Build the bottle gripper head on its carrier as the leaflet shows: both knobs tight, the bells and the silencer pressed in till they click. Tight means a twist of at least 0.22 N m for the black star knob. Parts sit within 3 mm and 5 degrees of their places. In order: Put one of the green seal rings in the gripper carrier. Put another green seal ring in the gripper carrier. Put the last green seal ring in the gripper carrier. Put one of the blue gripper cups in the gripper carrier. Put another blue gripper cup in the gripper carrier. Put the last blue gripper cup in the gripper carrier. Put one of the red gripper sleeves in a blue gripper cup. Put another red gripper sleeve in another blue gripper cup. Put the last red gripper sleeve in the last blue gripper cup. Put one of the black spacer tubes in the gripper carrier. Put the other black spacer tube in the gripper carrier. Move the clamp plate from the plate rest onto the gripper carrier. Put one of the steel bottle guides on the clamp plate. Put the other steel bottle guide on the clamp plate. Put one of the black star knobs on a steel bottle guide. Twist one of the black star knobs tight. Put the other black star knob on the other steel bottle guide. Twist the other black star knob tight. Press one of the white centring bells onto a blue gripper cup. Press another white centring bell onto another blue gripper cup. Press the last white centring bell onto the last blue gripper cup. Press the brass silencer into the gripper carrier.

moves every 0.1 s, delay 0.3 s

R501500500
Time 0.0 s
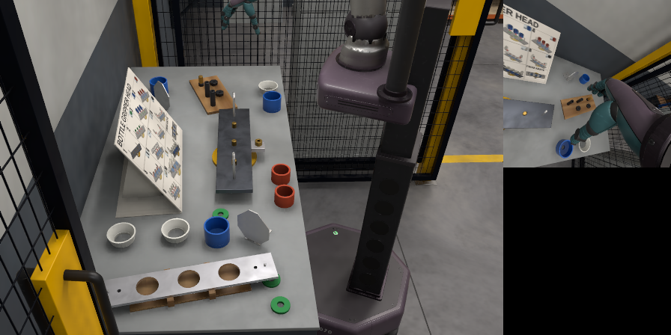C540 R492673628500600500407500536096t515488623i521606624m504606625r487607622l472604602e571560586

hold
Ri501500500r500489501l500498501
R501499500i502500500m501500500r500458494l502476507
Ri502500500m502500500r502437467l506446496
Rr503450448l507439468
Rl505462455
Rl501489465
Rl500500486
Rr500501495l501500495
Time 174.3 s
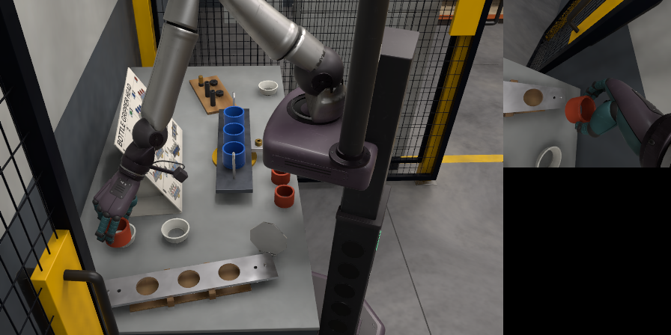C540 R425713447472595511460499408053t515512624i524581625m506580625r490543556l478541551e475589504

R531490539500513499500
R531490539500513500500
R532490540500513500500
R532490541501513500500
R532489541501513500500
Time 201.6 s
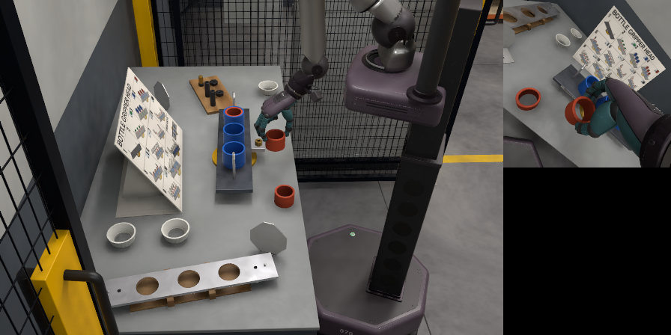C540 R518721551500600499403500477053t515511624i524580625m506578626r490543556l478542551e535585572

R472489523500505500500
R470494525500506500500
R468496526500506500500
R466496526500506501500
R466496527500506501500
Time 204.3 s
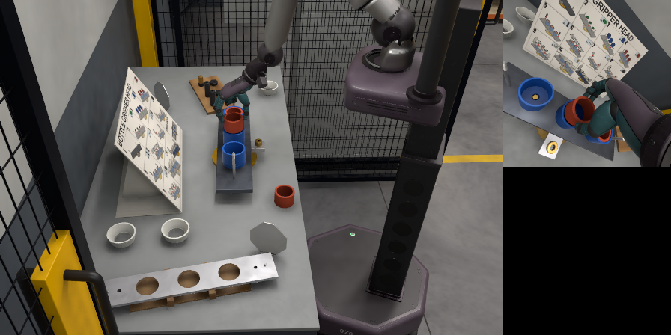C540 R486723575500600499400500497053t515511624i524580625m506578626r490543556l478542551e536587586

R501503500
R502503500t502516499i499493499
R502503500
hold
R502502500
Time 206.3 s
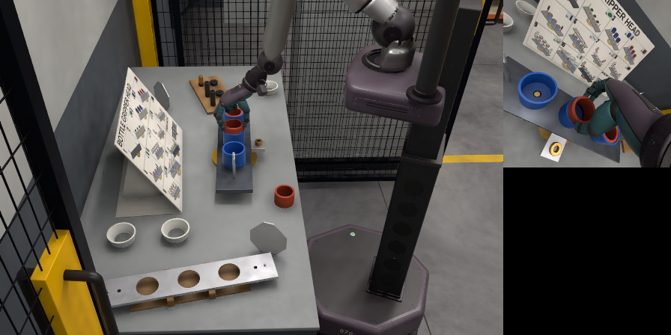C540 R486730575500600499400500497053t515511624i524580625m506578626r490543556l478542551e531592586

R501503501
hold
R501499500500500500500
hold
hold
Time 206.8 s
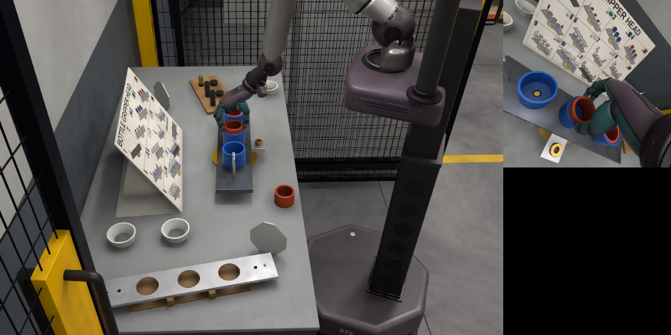C540 R486731575500600499400500497053t515511624i524580625m506578625r490543556l478542551e530593586

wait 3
R502499501t500514499i499494500m500493499
Rt500506500i500497500m500497500
R501498501t500499500i500501500m500501500
R501498500t500497500i500502500m500502500
R501497500t500496500i500505500m500505500
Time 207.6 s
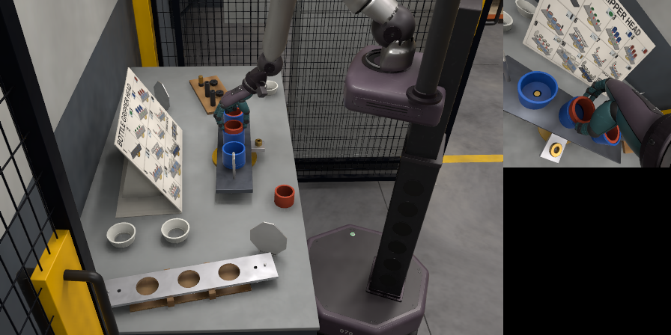C540 R486730575500600499400500497053t515511624i524580625m506578626r490543556l478542551e530593586

Rt500488500i500512500m500515500r500499502l500499501
Rt500491500i500511500r500498506l500498505
Rt500495500m500509499r500499505l500499504
R501499501r500499503l500499503
Rr500500502l501498503
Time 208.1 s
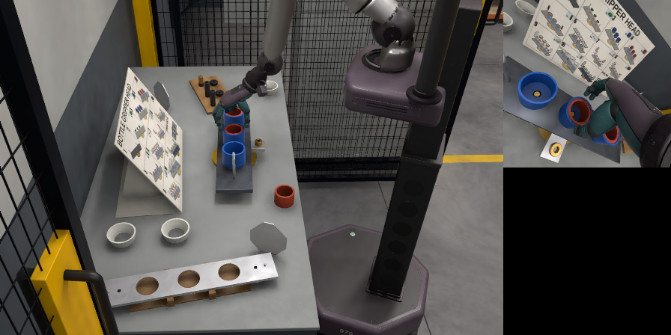C540 R486730575500600499400500497073t515502625i524589626m506589626r490542557l478541551e531592586

Rr500500502
Rr500500502l501499502
R501496500t500498500i500503500m500502500r500500502l500500501
R501489500r500500502l500500501
R502480499r500500502
R503473499l500501501
R508472494500497500500r500499501
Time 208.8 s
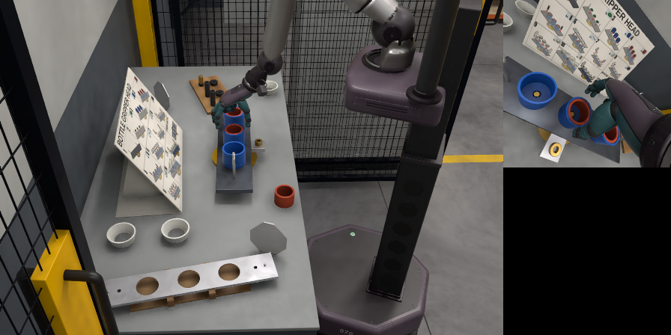C540 R486729575500600499400500497082t515498625i524595625m506595625r490541564l479538558e531592586

R515476487500492500500l500501501
R523483477500487500500
R528489470500483500500
R531494465500481500500
R532496464500481500500
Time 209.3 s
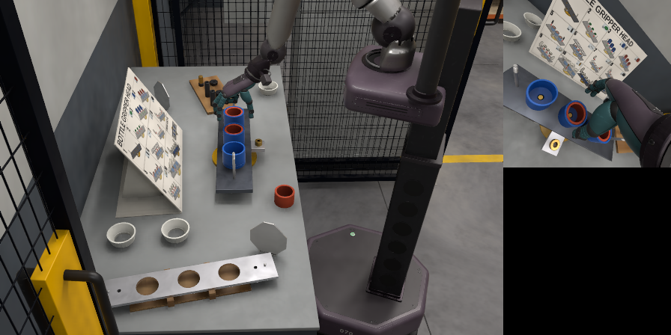C540 R489719572500600500400500492084t515497625i524596625m506596625r490540566l479539559e538584585

R532499464500481500500
R532501464499482500500
R530506465499483500500
R528510465499484500500
R525514465500485500500
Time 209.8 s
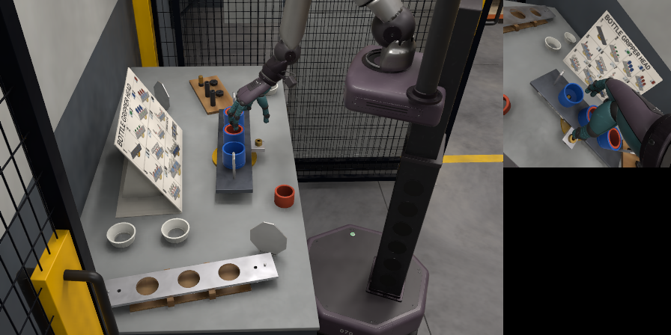C540 R502717557500600500406500466084t515497625i524596625m506596625r490540566l479539559e542580584

R524518464500486500500
R523520465500488500500
R523523465500488500500
R523524466500489500500
R523524465500489500500
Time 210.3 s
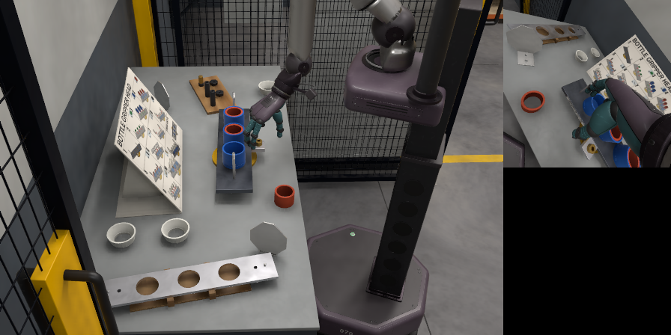C540 R513723542500600500416500445084t515497625i524596625m506596625r490540566l479539559e537584579

R522524466499489500500
R521525468499490500500
R517529475500492500500
R510533484500494500500
R505533492
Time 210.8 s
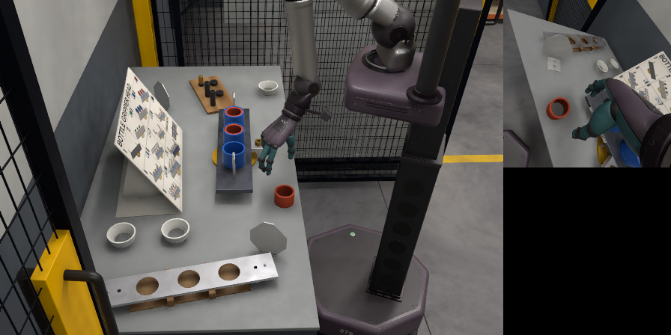C540 R522733527500600500426500432084t515497625i524596625m506596625r490540566l479539559e527595566

R501528498
R501519500
hold
R501503500
hold
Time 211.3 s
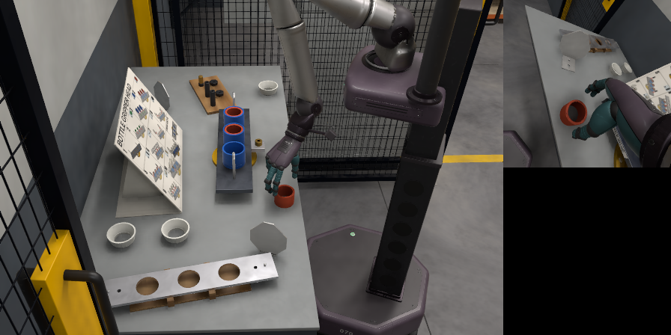C540 R525746521500600500431500428084t515497625i524596625m506596625r490540566l479539559e519610559

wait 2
R503502500
R504506499
R505511499
R505515500
R504515500
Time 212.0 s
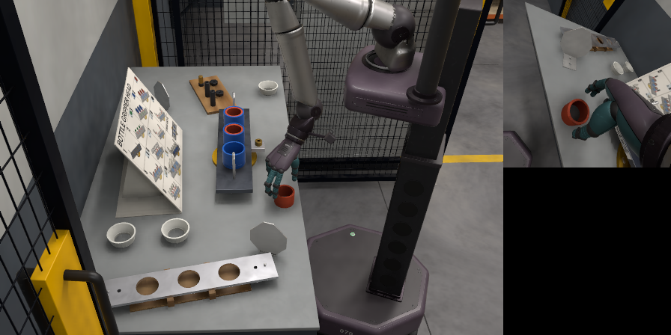C540 R525748521500600500431500428084t515497625i524596625m506596625r490540566l479539559e517613558

R502512500
hold
hold
hold
hold
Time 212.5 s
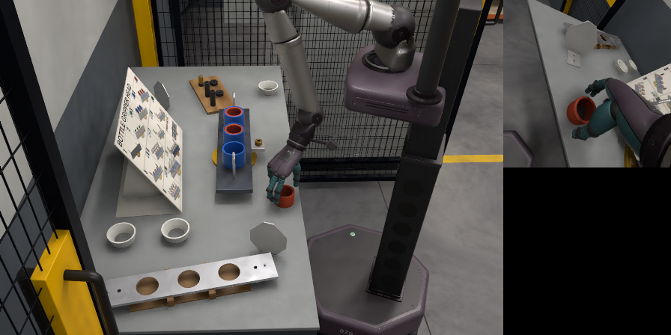C540 R526753521500600500431500428084t515497625i524596625m506596625r490540566l479539559e515620557

Rt500504500i500495500m500495500
hold
Ri500495500m500495500
Rt500503500i500495500m500495500
Rt500504500i500495500m500495500
Ri500495500m500495500
Rt500503500i500495500m500495500
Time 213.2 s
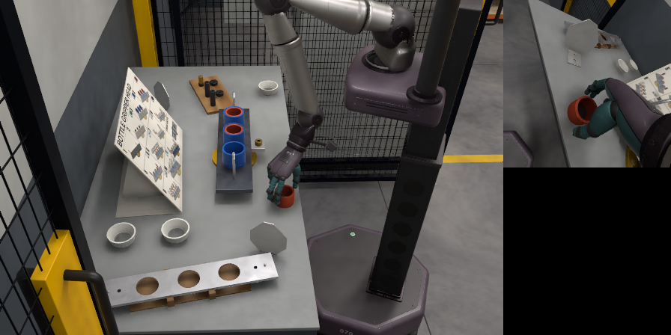C540 R526754521500600500431500428075t515501625i524591625m506591625r490540566l479539559e515621557

Rt500503500i500495500m500495500
Rt500504500i500495500m500495500
Ri500495500m500495500
Rt500504500i500495500m500495500
Rt500504500i500495500m500495500
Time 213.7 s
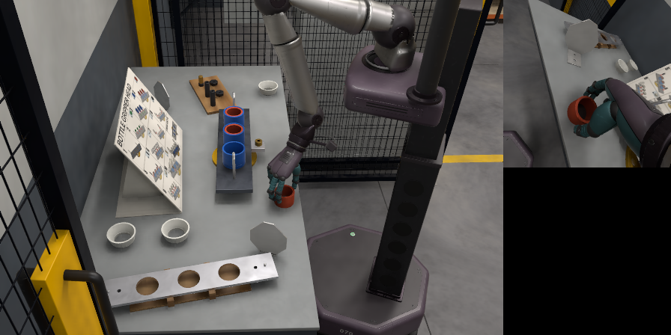C540 R526754521500600500431500428063t515506625i524583625m506583625r490540566l479539559e515621557

Rt500501500i500499500m500499500
Rt500507499i499497499m500497499r500500499l500500499
Rt501513499i499495499m500495498r500500497l500500497
Rt501515499i499494499m500494498l501500497
Rt501516499i499492500m500492499r500500497
Ri499491499r500500497l501501498
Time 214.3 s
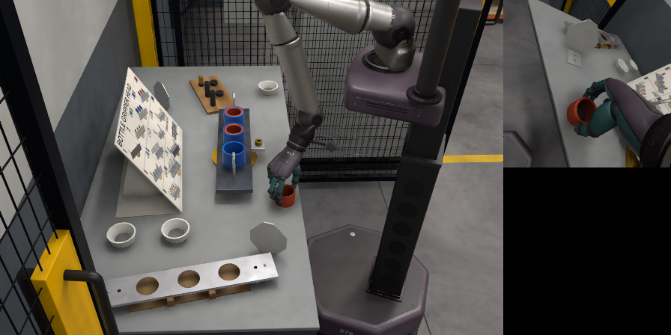C540 R526754521500600500431500428056t515508625i524578625m506579625r490540566l479539559e515621557

Rl500500498
Rm500492498r500500497l500500498
Ri500492499r500500497l500500498
hold
Rr500501498l500501498
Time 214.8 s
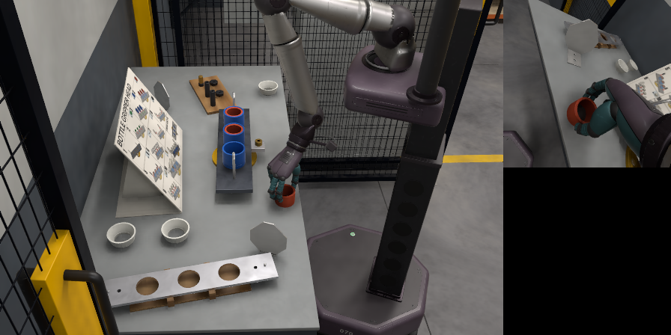C540 R526754521500600500431500428053t515509624i524577625m506578625r490540561l479540555e515621557

hold
hold
R502492501r499501499l500501499
R502484501
R501472502500501500500
R499465504500502500500r500502499
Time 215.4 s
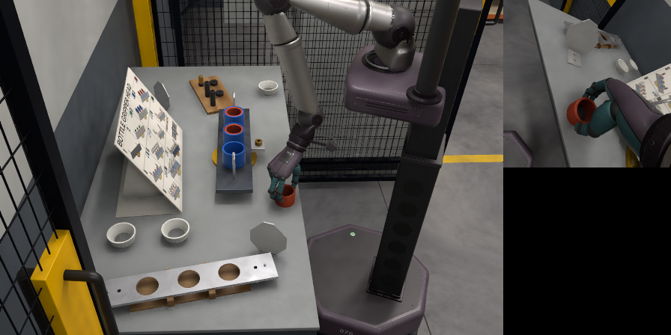C540 R526754521500600500431500428053t515509624i524577625m506578625r491541557l479541552e515621557

R497461508500503500500
R495460512500505500500
R493461515500507500500
R491461517500508500500
R490462518500508500500
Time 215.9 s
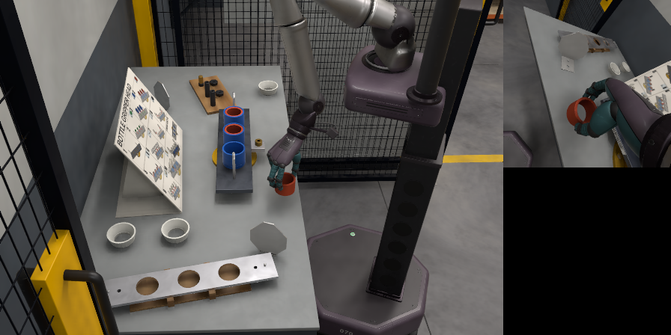C540 R526742522500600500429500429053t515509624i524577625m506578625r490543556l478541551e519609559

R488463519500508500500
R485467519500510500500
R482471520500511500500
R478476521500513500500
R476480524500514500500
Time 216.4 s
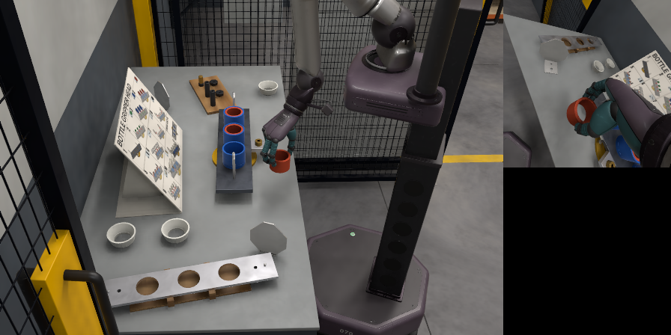C540 R521726529500600499422500438053t515509624i524577625m506578625r490543556l478541551e530590566

R472485526500516500500
R470489528500516500500
R467492526500516500500
R466495523500516500500
R464499519500516500500
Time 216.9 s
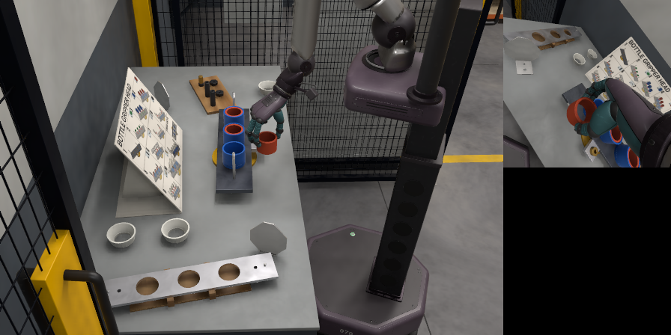C540 R510717539500600499411500455053t515509624i524577625m506578625r490543556l478541551e540580572

R463502516501515501500
R464507512501513501500
R467511509501512500500
R477515505500508500500
R487517503
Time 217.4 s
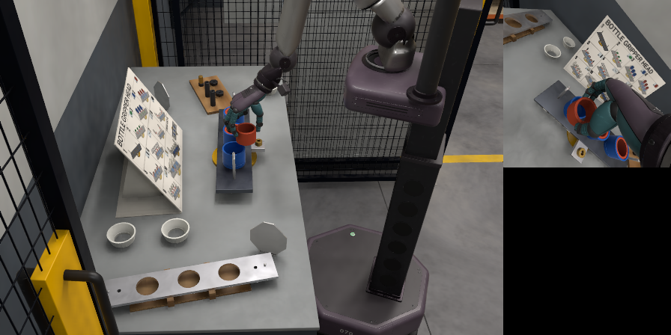C540 R495716547500600499403500477053t515509624i524577625m506578625r490543556l478541551e541580572

R496513502
hold
hold
hold
R502500500
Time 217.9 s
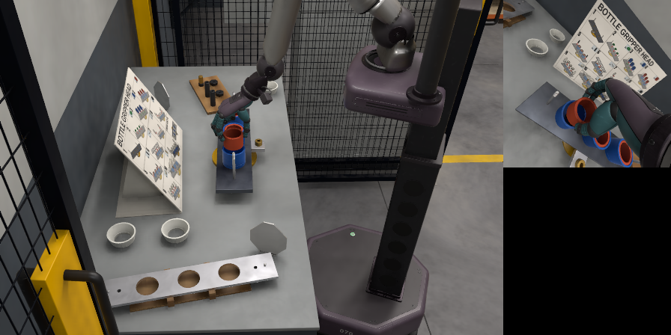C540 R487722549501600499401501485053t515509624i524577625m506578625r490543556l478541551e534586569

R502501499
R502502497
R501503496
R501503497
R501503499
R501503500
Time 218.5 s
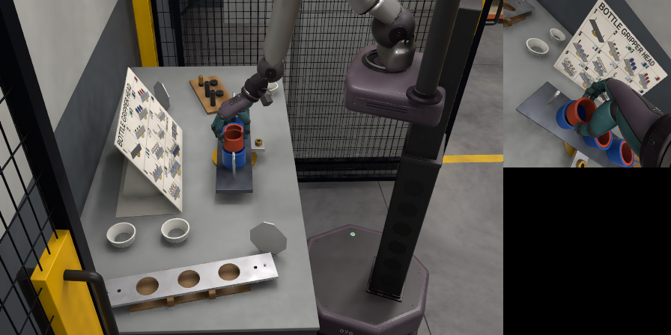C540 R487723548500600500401500485053t515509624i524577625m506578625r490543556l478541551e534587568

R501503501
R501503500
R502503500
R502503500
R502503501
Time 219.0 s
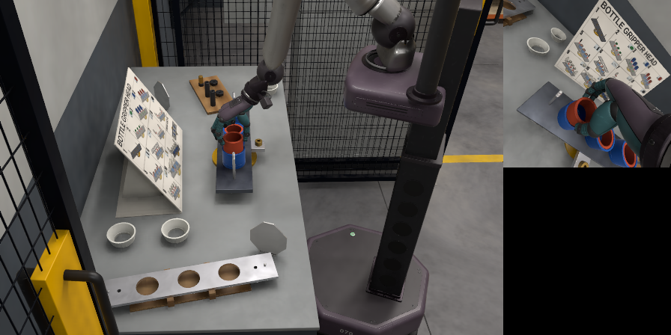C540 R487725548500600500401500485053t515509624i524577625m506578625r490543556l478541551e532588567

R501503501
R501503501
R501503500
R502503500
R502503500
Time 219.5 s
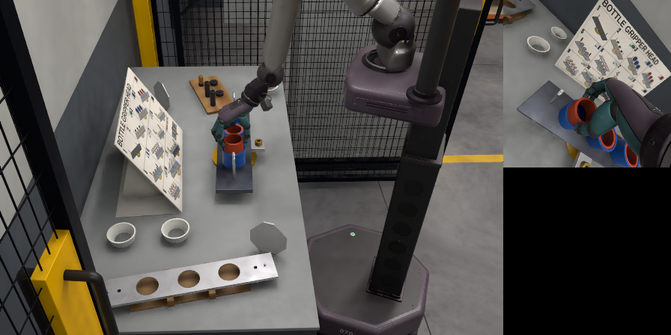C540 R487727548500600500401500485053t515509624i524577625m506578625r490543556l478541551e531589567

R502503500
R502503500
R501503500
R501503500
R501503500
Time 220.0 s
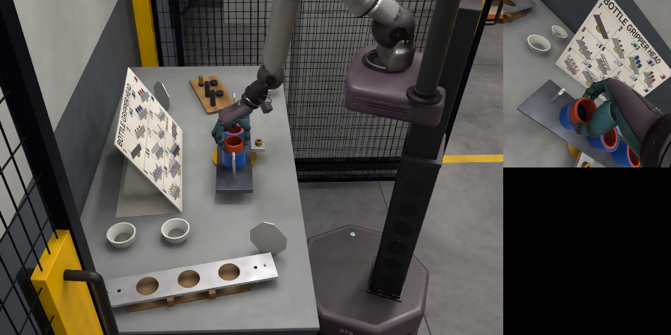C540 R487728548500600500401500485053t515509624i524577625m506578625r490543556l478541551e530591567

hold
R501501501
R501502501
R501503501
R501503501
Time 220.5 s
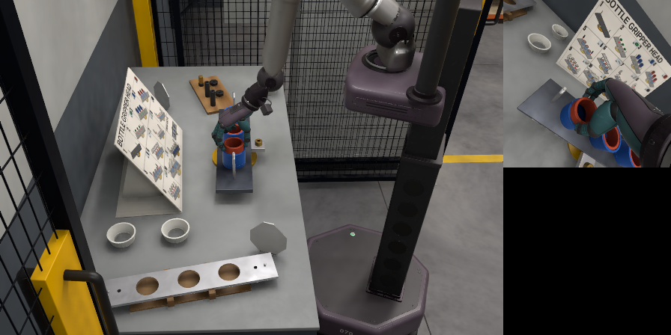C540 R487730548500600500401500485053t515509624i524577625m506578625r490543556l478541551e529592567

R502502501
hold
hold
hold
Rt501509500i499496500m500496500
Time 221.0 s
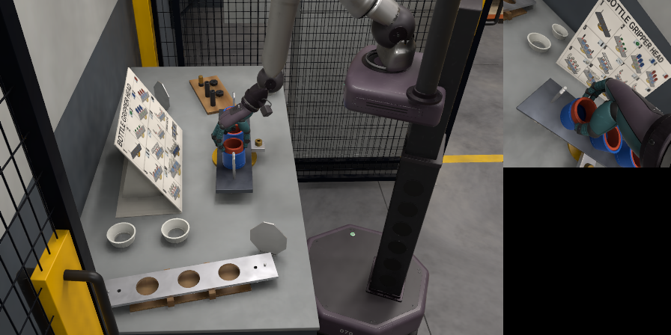C540 R487731548500600500401500485053t515509624i524577625m506578625r490543556l478541551e528593567

R501500501t500501500i500499500m500499500
R501499501t500498500i500502500m500502500
R501498501t500496500i500504500m500504500
R501497501t500492500i500513500m500511500r500499502l500499501
R501496501t500489500i500515500m500515500r500498504
R501493501t500495500r500499503l500498505
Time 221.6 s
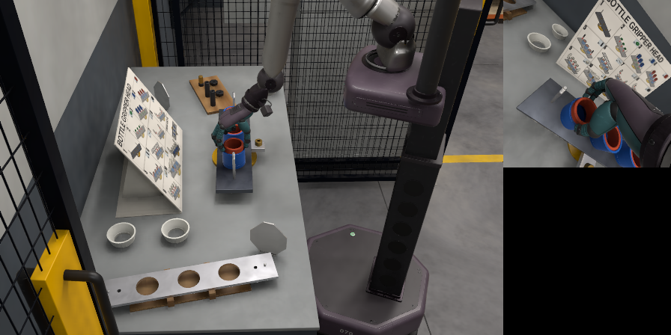C540 R487731548500600500401500485057t515507624i524578626m506579625r490543556l478541551e528593567

R502488501m500505501r500499506l500499504
R503484500t500502500i499501500
R504482499r500499505l501500502
R503487499r500500502
Rr500500502l500500502
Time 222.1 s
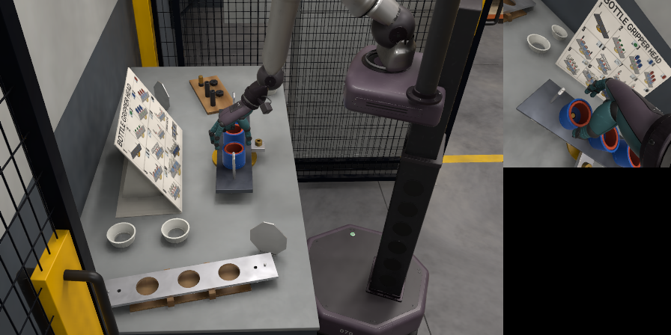C540 R487728548500600500401500485080t515499625i524594626m506594625r490541562l478540556e529591568

Rl500500502
hold
hold
R500494506500501500500t500511500i500489500m500489500l500500501
R498489513500502500500
R495482522500503500500t500511500i500490500m500489500
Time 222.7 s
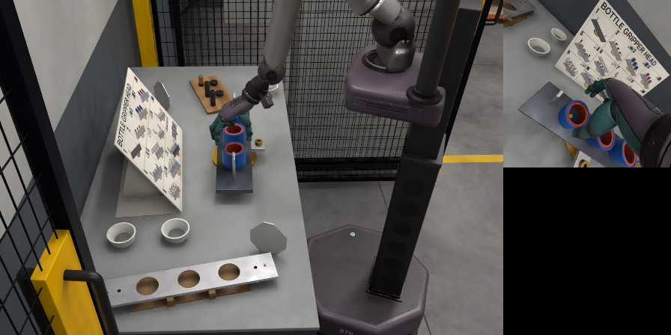C540 R487724548500600500401500485080t515499625i523594626m506594626r490540566l479539559e533588567

R492477529500504500500t500510500i500491500
R490473536500505501500t500503500i500496500m500494500
R489472542500506501500t500502500i500495500m500495500
R489476548500506500500t500503500
R489482552500506500500i500497500m500498499
